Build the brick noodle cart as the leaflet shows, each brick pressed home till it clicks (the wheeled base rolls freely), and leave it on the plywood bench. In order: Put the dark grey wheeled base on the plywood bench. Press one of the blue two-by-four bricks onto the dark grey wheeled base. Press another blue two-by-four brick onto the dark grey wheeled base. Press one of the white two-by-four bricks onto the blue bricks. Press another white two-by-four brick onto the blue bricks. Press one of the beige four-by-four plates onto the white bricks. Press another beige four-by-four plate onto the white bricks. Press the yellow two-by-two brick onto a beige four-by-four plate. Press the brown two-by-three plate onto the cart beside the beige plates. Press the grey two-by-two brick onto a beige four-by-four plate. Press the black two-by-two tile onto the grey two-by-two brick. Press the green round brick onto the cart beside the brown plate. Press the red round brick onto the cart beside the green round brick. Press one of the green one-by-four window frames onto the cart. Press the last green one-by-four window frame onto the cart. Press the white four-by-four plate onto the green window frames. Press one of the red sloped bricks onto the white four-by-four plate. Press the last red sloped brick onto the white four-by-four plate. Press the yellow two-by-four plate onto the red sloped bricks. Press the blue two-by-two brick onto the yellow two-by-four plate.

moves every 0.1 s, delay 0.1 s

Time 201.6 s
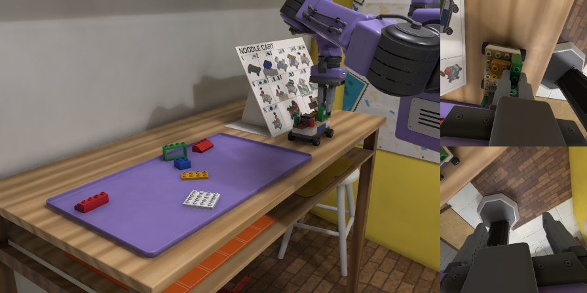C520 R643536561500600500587500549094e721488532 L579587566499600500580501440014e545511492

L500497499
hold
L501498500
L501501500
L501503500
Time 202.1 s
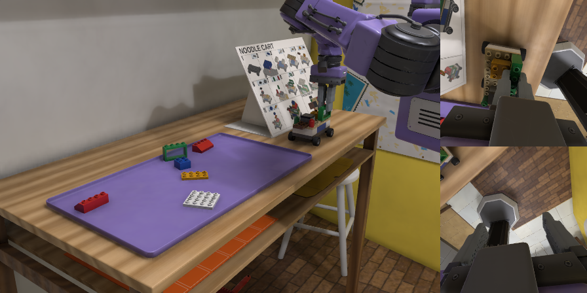C520 R643536561500600500587500549094e721488532 L579587566499600500580500440014e545510492

L500504500
L500504500
L499503500
L498502501
hold
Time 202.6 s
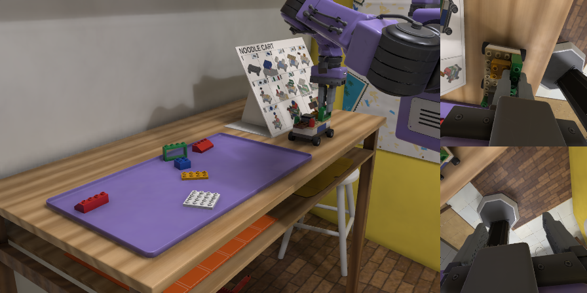C520 R643535561500600500587500549094e721488532 L579587566499600500580501440014e545511492

L498502501500499500500
L499501500
L500501499
hold
hold
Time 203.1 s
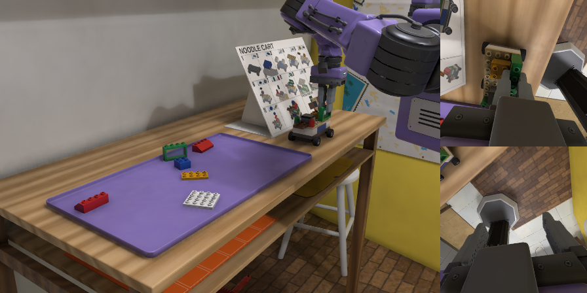C520 R643536561500600500587500549094e721488532 L579587566499600500580501440014e545510492

hold
hold
L500503500
L500505500
L500509500499500499500
L500512500
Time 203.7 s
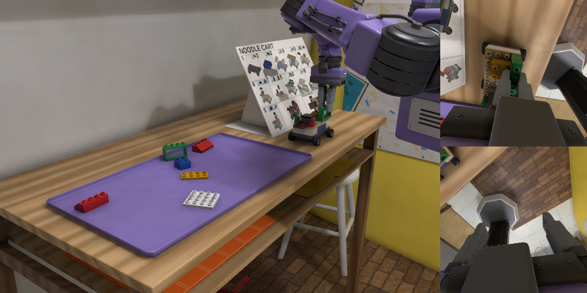C520 R643535561500600500587500549094e721488532 L579587566499600500580501440014e545510492

L500511500
hold
hold
hold
L500505499
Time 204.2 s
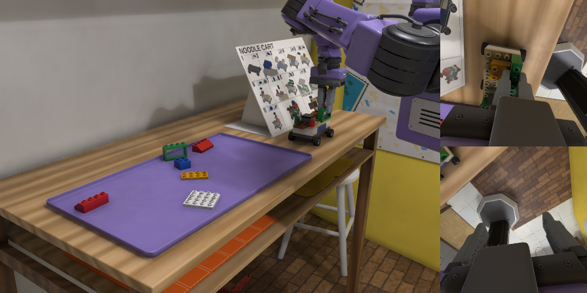C520 R643535561500600500587500549094e721488533 L579588566500600500580500440014e545511493

L500501499500500500500
L500500499
L500500500500500500515
L501500500500500500512
hold
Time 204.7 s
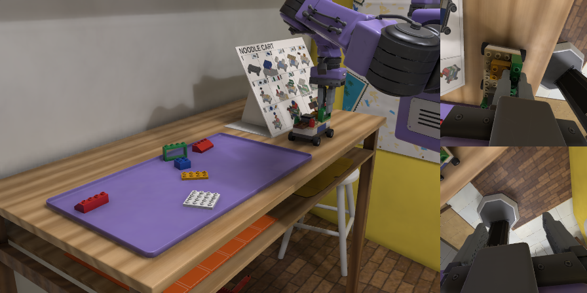C520 R643536561500600500587500549094e721488532 L579588566500600500580500440026e545511492

L500500500
L499498500
L498487500
L494474498500499500500
L475471489500492500500e481482485
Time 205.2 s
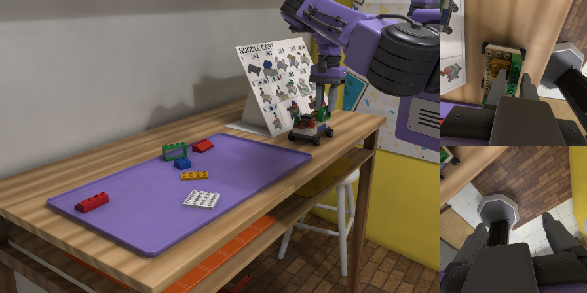C520 R643536561500600500587500549094e721488532 L579585566500600500580500440026e545510492

L453478479500485501500e466481474
L436491471500481500500e456484466
L429501467500480500500e456488462
L427508465499479500500e458494460
L429509466499478500540e463498461
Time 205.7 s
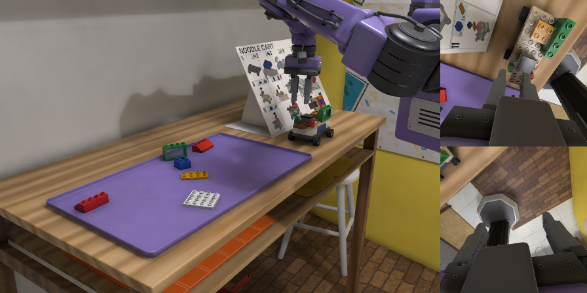C520 R643536561500600500587500549094e721488532 L555579556500600501592500462026e530502480

L430509467499479500540e467500461
L430509467499479500532e471502463
L429509467499479500500e475504464
L428509468499479500500e478506466
L429509469500479500500e481508468
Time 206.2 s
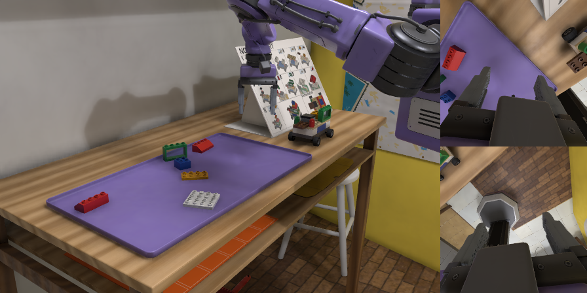C520 R643536561500600500587500549094e721488532 L522583541500600500600500495076e515502462

L430509469500479501500e484508472
L430509470500479501500e487509475
L430508471499479501500e489512481
L430509471499479500500
L433510471500480500500
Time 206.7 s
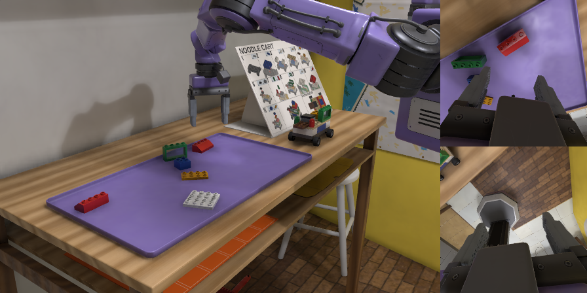C520 R643536561500600500587500549094e721488532 L489587528500600500596500529076e507506449

L447513477500484501500
L464515484500489501500
L483510492
L494505497500498501500
hold
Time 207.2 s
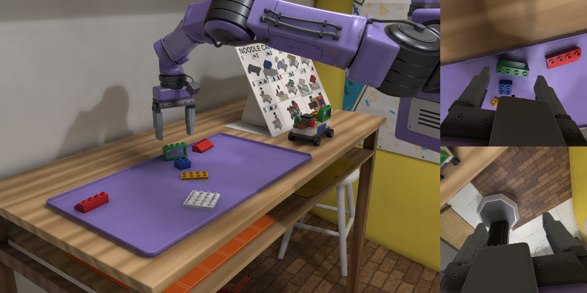C520 R643536561500600500587500549094e721488532 L470592519501600500588500547076e505512447

hold
L501499501500500500500
hold
L500500500
L500501500
L500508499
L500515499
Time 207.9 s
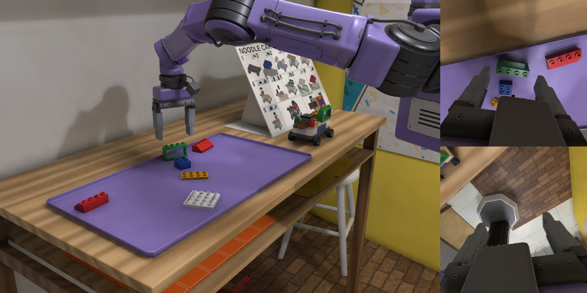C520 R643536561500600500587500549094e721488532 L469592519500600500588500548076e505511447

L500519498
L500519499
L500513500e498509502
L500508500
L500503500
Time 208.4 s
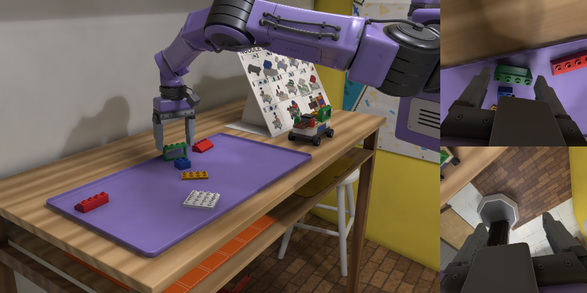C520 R643536561500600500587500549094e721488532 L469600519500600499588500547076e505515448

L500502499500500500460
L500501499500500500460
L500500500500500500460
L500500500500500500490
L500498500500500500490
L500488500500500500490
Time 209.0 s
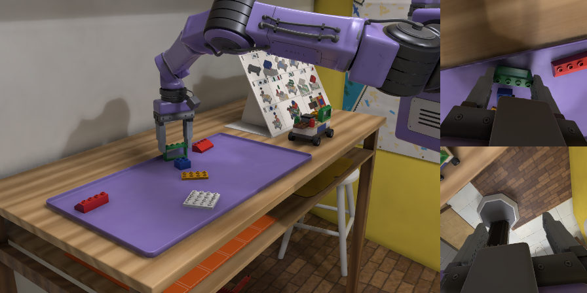C520 R643536561500600500587500549094e721488532 L469601519500600500588500548063e504515448

L503475501500499500500
L517464510500497500500
L535461519500495500500
L550468529500494500500e510477511
L558478534500493499500e512482518
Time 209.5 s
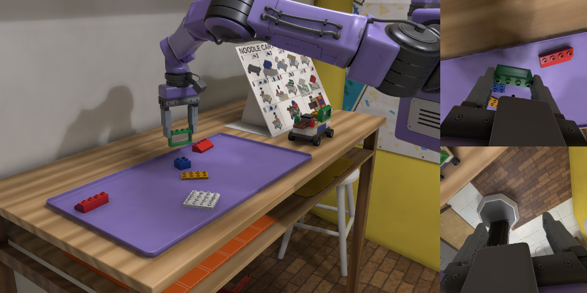C520 R643536561500600500587500549094e721488532 L475590522500600500586500550063e506509447

L562485536499492499500e515484524
L562487536500492499500e517484527
L561487536500492500500e520485530
L560488536500492500500e522488531
L561488536500493500500
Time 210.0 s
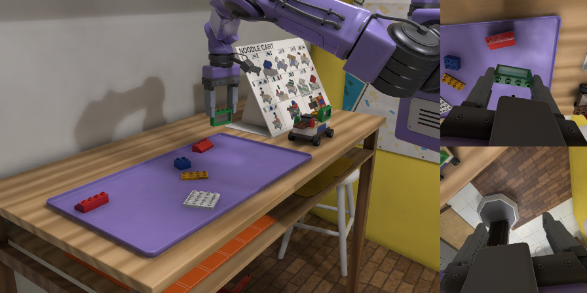C520 R643536561500600500587500549094e721488532 L503581538500600499579501561063e513501458

L562488536501493499500
L562489536501492499500
L561489536501492500500e533496534
L561489536500492500500e536500534
L563489535500493500500e538503533
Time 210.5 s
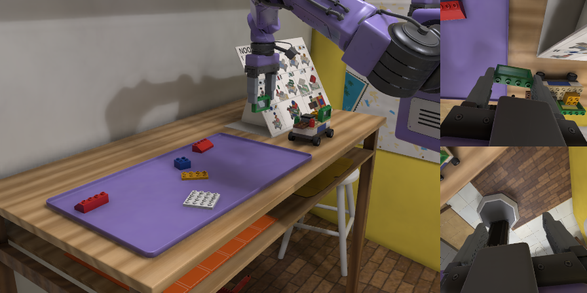C520 R643536561500600500587500549094e721488532 L531576555500600499571501570063e527496474

L564489535500493500500
L564492535501493500500
L558507531501493500500
L548524525501495499500
L529534515501497499500
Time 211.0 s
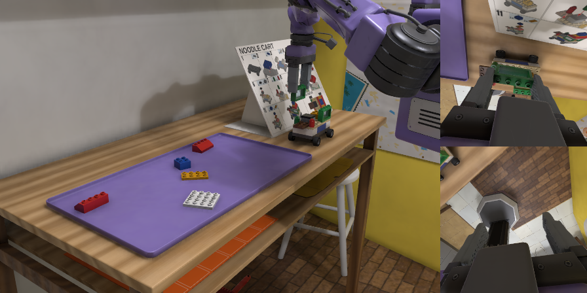C520 R643536561500600500587500549094e721488532 L561573570500600499562501578063e548499489

L511533507
L500522501
hold
hold
hold
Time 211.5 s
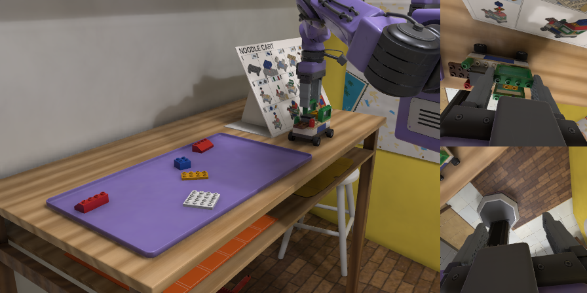C520 R643536561500600500587500549094e721488532 L568584574501600500560500580063e553507494

L499500500
hold
hold
L499500500
L499500500e497503500
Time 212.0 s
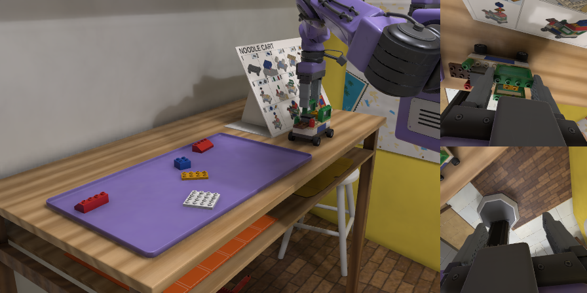C520 R643536561500600500587500549094e721488532 L568584574500600500560500580063e553507494

hold
hold
hold
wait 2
L501501500
L503503499
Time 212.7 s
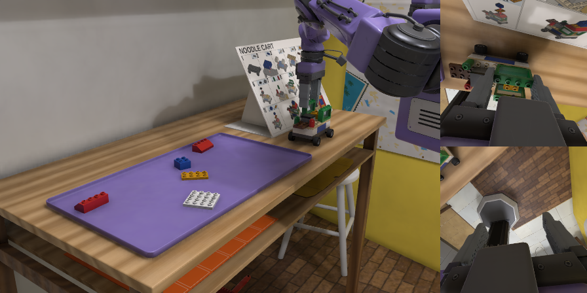C520 R643536561500600500587500549094e721488532 L568584574500600500560500580063e552507494

L503504499
L502505499
L501504500
L500503499
L501502499
